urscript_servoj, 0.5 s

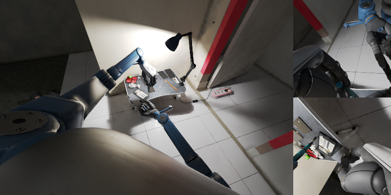R joints 23 -2 -57 67 85 -18 110, 654 373 364, 32 87 38, 13 35 -93, 0, tips 46 111 135, 41 156 173, 7 57 91, -14 54 83, -31 53 78. L joints 55 30 -37 40 85 -95 -98, 806 384 385, -6 -5 -100, 11 99 -6, 2, tips 20 -56 176, 33 -79 177, 9 -80 177, -14 -61 79, -32 -60 72. Torso joints 6. Camera 125 39 1115, 57 30 -76, 47 -88 0
servoj([0.4096, -0.0334, -1.0028, 1.1702, 1.4876, -0.3190, 1.9185]) # right
rq_move(255) # right
set_thumb([0.046, 0.111, 0.135]) # right
set_index([0.041, 0.156, 0.173]) # right
set_middle([0.007, 0.057, 0.091]) # right
set_ring([-0.014, 0.054, 0.083]) # right
set_little([-0.031, 0.053, 0.078]) # right
servoj([0.9514, 0.5229, -0.6405, 0.6979, 1.4910, -1.6547, -1.7177]) # left
rq_move(252) # left
set_thumb([0.020, -0.056, 0.176]) # left
set_index([0.033, -0.079, 0.177]) # left
set_middle([0.009, -0.080, 0.177]) # left
set_ring([-0.014, -0.061, 0.079]) # left
set_little([-0.032, -0.060, 0.072]) # left
set_torso([0.006])

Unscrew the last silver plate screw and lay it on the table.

set_thumb([0.046, 0.112, 0.135]) # right
set_index([0.041, 0.156, 0.172]) # right
set_middle([0.007, 0.057, 0.090]) # right
set_little([-0.031, 0.053, 0.077]) # right
servoj([0.9506, 0.5195, -0.6407, 0.6940, 1.4892, -1.6516, -1.7202]) # left
rq_move(255) # left
set_thumb([0.023, -0.068, 0.171]) # left
set_index([0.031, -0.071, 0.174]) # left
set_middle([0.009, -0.075, 0.175]) # left
set_little([-0.031, -0.060, 0.072]) # left
